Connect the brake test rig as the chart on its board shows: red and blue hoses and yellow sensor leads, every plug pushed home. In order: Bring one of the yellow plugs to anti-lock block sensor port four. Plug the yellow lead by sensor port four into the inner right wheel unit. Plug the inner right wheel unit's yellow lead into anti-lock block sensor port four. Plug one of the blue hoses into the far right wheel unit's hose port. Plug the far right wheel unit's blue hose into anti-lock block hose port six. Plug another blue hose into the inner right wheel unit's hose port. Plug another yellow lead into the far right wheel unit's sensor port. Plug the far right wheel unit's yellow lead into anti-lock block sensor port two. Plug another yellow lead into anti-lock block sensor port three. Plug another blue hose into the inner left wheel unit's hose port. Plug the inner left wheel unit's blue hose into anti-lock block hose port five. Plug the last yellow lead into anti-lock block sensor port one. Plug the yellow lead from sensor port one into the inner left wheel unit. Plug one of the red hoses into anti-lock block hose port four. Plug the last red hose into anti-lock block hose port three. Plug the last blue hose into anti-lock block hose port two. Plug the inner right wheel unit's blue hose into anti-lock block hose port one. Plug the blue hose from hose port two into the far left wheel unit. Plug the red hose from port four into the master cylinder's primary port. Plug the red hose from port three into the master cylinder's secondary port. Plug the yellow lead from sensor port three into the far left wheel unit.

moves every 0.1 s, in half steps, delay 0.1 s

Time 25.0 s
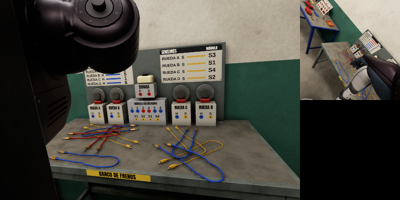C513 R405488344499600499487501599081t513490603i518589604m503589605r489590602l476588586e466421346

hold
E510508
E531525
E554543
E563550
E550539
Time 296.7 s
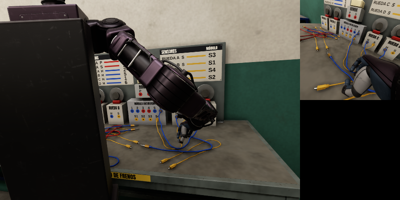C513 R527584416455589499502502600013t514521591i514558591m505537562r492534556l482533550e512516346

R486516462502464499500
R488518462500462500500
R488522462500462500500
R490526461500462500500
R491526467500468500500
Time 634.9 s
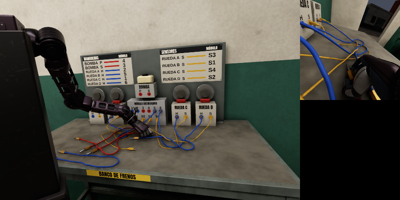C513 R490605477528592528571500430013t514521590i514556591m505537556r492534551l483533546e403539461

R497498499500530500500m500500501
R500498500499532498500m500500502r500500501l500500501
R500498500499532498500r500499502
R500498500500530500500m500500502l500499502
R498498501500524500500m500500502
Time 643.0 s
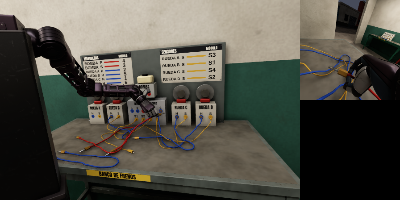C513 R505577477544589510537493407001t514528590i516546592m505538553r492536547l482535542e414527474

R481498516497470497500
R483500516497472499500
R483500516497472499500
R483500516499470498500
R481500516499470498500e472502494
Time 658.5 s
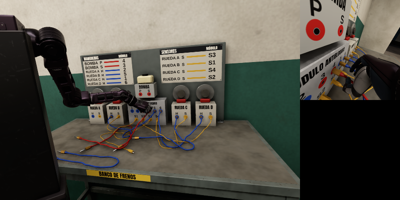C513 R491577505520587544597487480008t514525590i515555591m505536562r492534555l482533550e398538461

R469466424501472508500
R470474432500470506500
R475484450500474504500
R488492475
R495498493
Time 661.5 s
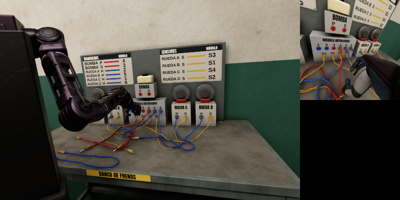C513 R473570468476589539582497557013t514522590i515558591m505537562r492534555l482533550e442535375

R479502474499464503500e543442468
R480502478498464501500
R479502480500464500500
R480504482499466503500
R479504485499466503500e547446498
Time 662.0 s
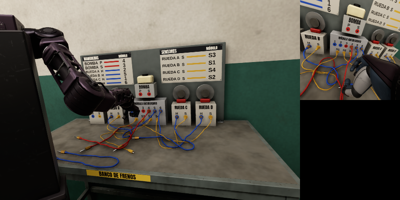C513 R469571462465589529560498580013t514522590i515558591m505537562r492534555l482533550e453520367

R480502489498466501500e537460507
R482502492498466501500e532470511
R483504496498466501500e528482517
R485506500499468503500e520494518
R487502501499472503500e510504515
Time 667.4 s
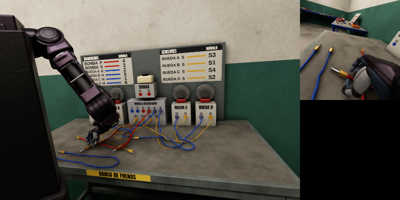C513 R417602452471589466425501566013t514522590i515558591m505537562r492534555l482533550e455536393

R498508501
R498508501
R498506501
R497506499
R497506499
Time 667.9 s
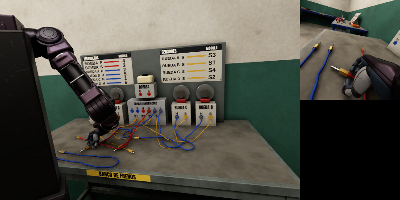C513 R417604453471589466425501566013t514522590i515558591m505537562r492534555l482533550e455537394

R496506502
R496506502
R498506501
R498500501
hold
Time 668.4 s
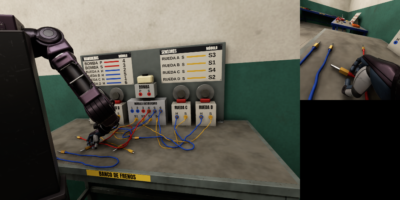C513 R417605453471590466425501566013t514522590i515558591m505537562r492534555l482533550e454537394

Rl500500501
hold
hold
hold
R497500499500500500500t500504500i500496500
R496500502t500505500
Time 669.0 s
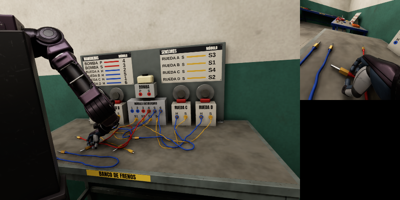C513 R417605453471590466425501566013t514522590i515558591m505537562r492534555l482533550e454537394

R496500502i500496500
Ri500496500
Ri500496500
Rt500501500i500496500
R498500501t500496500i501496500
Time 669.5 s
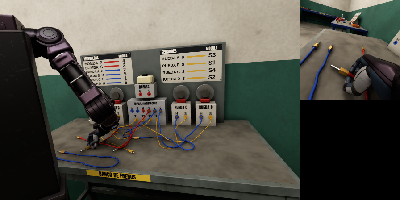C513 R417605453471590467425500566005t514527590i515552591m505537562r492534555l482533550e454537394

Ri501495500
hold
Ri500495500
Ri500495500
hold
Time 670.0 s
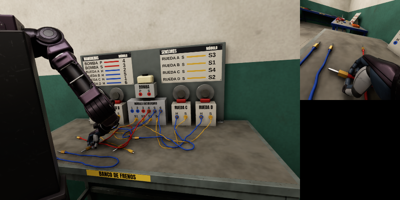C513 R417605453471590467425500566006t514523590i516546592m506537562r492534555l482533550e454537394

Rt500503499i500498498
Rt501510497i502493495m500500498r500500498l500500498
Rt502515494i503488491m500500497
Rt502512495i502490493
Rt501506498i499498497m499500500
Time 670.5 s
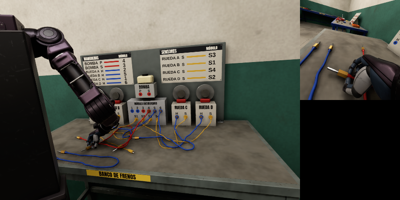C513 R417605453471590467425500566002t514526590i518544591m506537561r492534554l482533549e454537394

Rt501499500i499508500m500500502r500500502l500500501
Rt500497501i498511501
Rt500496501i498511500m500500502l500500502
hold
Rt500499500i500502500
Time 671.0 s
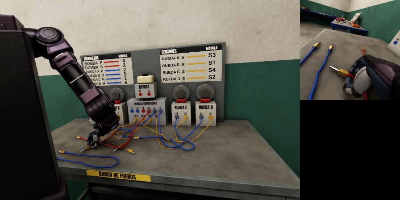C513 R417605453471590467425500566008t514524590i515553592m505537562r492534555l482533549e454537394

Rl500500501
hold
R500502500
R502502499
R502502499
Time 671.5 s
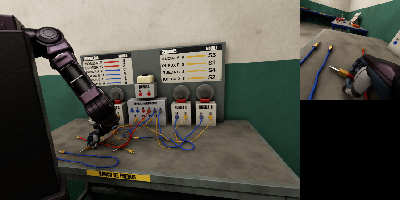C513 R417605453471590467425500566010t514523590i515556592m505536563r492534556l482533551e454537394

R502502499
hold
Rl500500499
R498502501
hold
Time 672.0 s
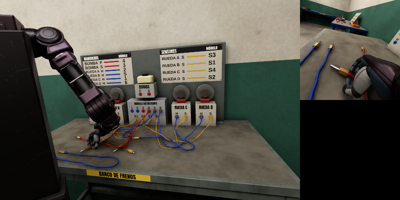C513 R417605453471590467425500566010t514523590i515556592m505536563r492534556l482533551e454537394

hold
Rt500501500i500499500
Rt500505500i500495500
hold
Ri500495500
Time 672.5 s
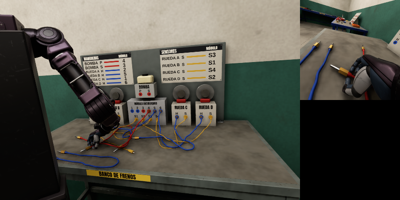C513 R417605453471590467425500566009t514524590i515555592m505536563r492534556l482533550e454537394

Ri501495500
Ri501495500
Rt500496500i501495500
Rt500501499i500496498
Rt501508496i501492495m500500498r500500498l500500498
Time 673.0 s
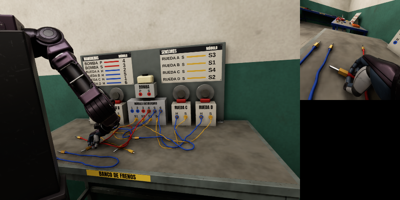C513 R417605453471590467425500566003t514527590i516548592m505536563r492534556l483533550e454537394

Rt502514494i503488492m500500497
Rt502515493i503488492r500500497
Rm500500497l500500498
Ri503488493m500500497r500500498
Rt502514493r500500498l501500498
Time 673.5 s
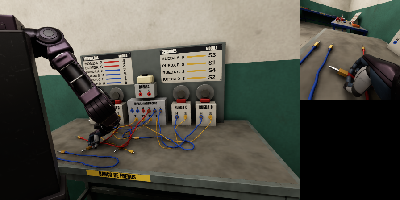C513 R417605453471590467425500566000t514529590i516545591m505537559r492533553l482533548e454537394

Rm500500497r500500498l500501498
hold
Ri503487492m500500497r500500498l500500498
hold
Rm500501498r500501498l500500498
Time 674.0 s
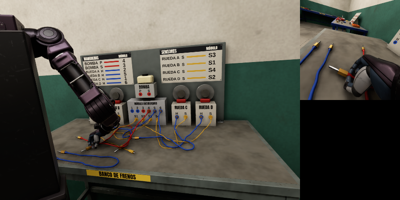C513 R417605453471590466425500566000t514529590i516545591m505537555r492533550l482534545e454537394

hold
hold
hold
R497498499m500500499r499501499l500501499
R497490497
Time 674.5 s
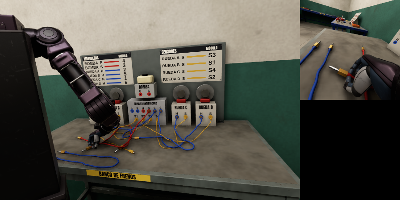C513 R417605453471590466425500566000t514529590i516545591m505538553r492534548l482534544e454537394

R493480492500498500500
R484470483500488500500
R477464475500480500500
R475464469500476500500r500501499
R476468469500474500500
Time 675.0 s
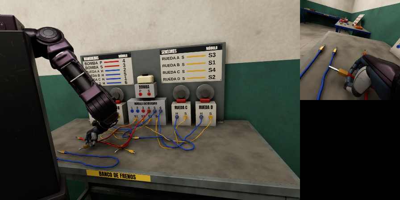C513 R415600449474590465421501561000t514529590i516545591m505538552r491535547l482535543e457534392

R485476474498474501500
R494480479498472501500
R500484478498472501500e531480522
R505484476498472501500e539472527
R510486477498472501500e537472526
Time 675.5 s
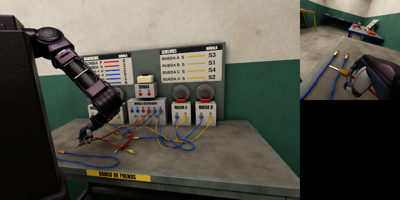C513 R413594442483590459409501541000t514529590i516545591m505538552r491536547l482535543e462530394

R513486478498472501500e535472529
R514488477498472501500e535468533
R518490480498472501500e532470532
R520490481498472501500e529470536
R521490483498472501500e531468539
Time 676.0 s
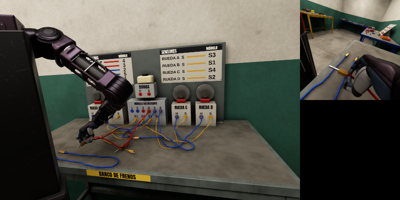C513 R417590436493589455401500517000t514529590i516545591m505538552r491536547l482535543e471523402

R523490487500472500500e527468539
R522490491500472500500e523470540
R520488490499472498500e522468545
R518488491499472498500e517472541
R519490492501472497500e512478534
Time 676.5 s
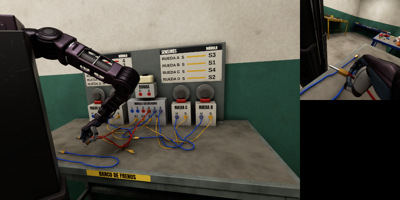C513 R423588433504589454400500492000t514529590i516545591m505538552r491536547l482535543e478515412

R521492494501472497500e511476539
R522492495501472497500e514472544
R522490495501472497500e511472543
R522490495500472496500e508470542
R524490495500472496500e507466545
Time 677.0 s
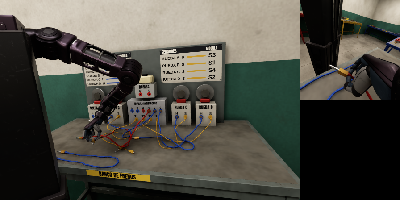C513 R429586431517589458405503468000t514529590i516545591m505538552r491536547l482535543e481508421

R524490497501472497500e505470539
R524490497501472497500e504476531
R524492497501470497500e503476533
R524494497501472497500e501472540
R526494500501472497500e500474537
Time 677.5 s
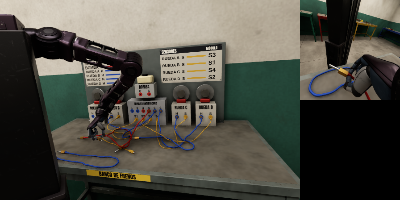C513 R436584430529589464416505446000t514529590i516545591m505538552r491536547l482535543e482501431

R527494502501472497500e499476535
R529494501501472497500e496476534
R529494501503472497500e497478529
R524496501501476497500e497484519
R516498498501484497500e497490510
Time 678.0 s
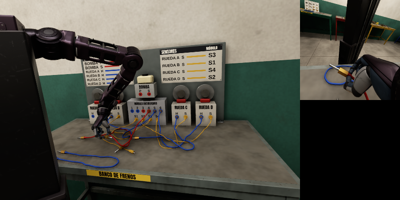C513 R444582431538589474432508427000t514529590i516545591m505538552r491536547l482535543e482495439

R509498501501492497500
R502498499
hold
hold
hold
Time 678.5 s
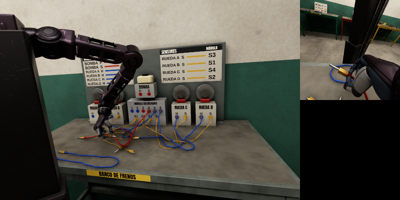C513 R446582431541588477438509422000t514529590i516545591m505538552r491536547l482535543e481493441

hold
hold
hold
Re496492517
Re493484531
Re492482533
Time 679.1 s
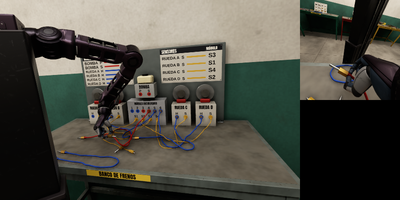C513 R446582430541588477438509422000t514529590i516545591m505538552r491536547l482535543e481493442

Re492484527
Re491488521
hold
Re494494513
hold
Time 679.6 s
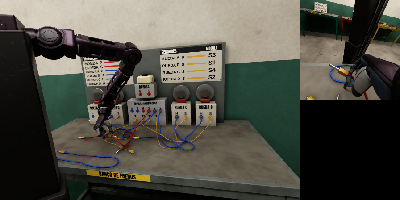C513 R446582431541588477438509422000t514529590i516545591m505538552r491536547l482535543e479490448

Re494492513
R500500500500498500500
R510498504502492499500
R523498504502486499500
R534496510506480498500
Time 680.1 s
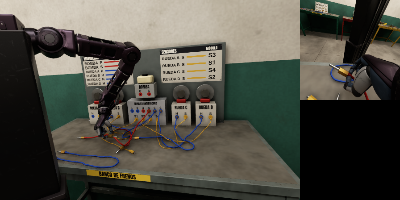C513 R447582431542588479439510421000t514529590i516545591m505538552r491536547l482535543e478488450

R542496513507474497500
R545496514507472497500
R545496514507472497500
R542496518507472497500
R540496518507472497500
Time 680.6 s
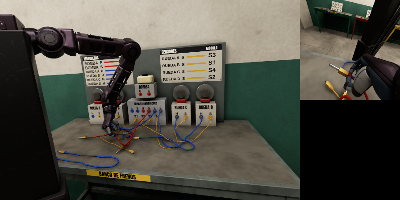C513 R458581434546588493457515411000t514529590i516545591m505538552r491536547l482535543e479484451

R538498519507472497500
R536498520507472497500
R534498521507472497500
R532498521507472497500
R529498525507472497500
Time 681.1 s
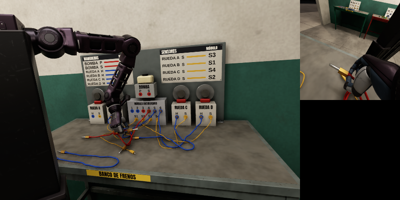C513 R468581440548587510480522404000t514529590i516545591m505538552r491536547l482535543e479480452

R528496526508472499500
R523496525508470499500
R521496526506470498500
R519494527504472498500
R521492530502472499500
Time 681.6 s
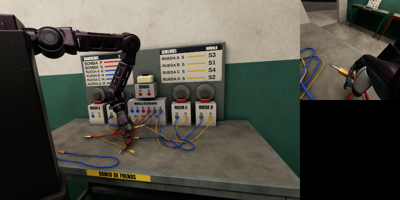C513 R475581447544586527505528404000t514529590i516545591m505538552r491536547l482535543e478477452

R519492531500470500500
R518494534499470498500
R516494534499472498500
R517494536500472500500
R519494536500470500500
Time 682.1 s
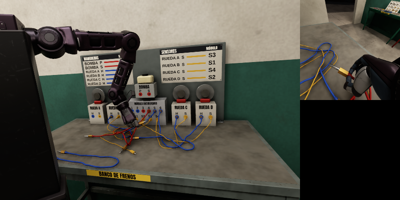C513 R481579455537585537529528408000t514529590i516545591m505538552r491536547l482535543e478475453

R518494534502470499500
R516494534502472499500
R514496535500472500500
R513496538500470500500
R511496537500470500500
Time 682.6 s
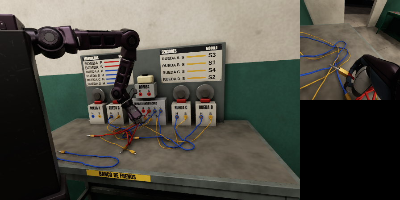C513 R485578464526585545551528419000t514529590i516545591m505538552r491536547l482535543e478473453

R508496536499470498500
R503498535498472496500
R497500536498472494500
R494502539498472494500
R489502541496472495500
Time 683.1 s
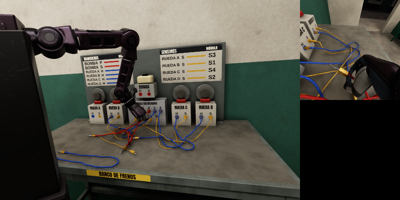C513 R487578473515586549570526434000t514529590i516545591m505538552r491536547l482535543e478473454

R482502542496472495500
R480500542498472494500
R481502544498472494500
R483504544495472493500
R486506546494474491500
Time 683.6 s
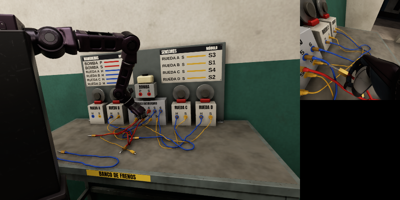C513 R484579484507587549585520452000t514529590i516545591m505538552r491536547l482535543e478477453

R489510548493476488500
R491512547494480485500
R492510533495486489500e496538500
R494508522497492493500e493524505
R494506517498492494500e493516509
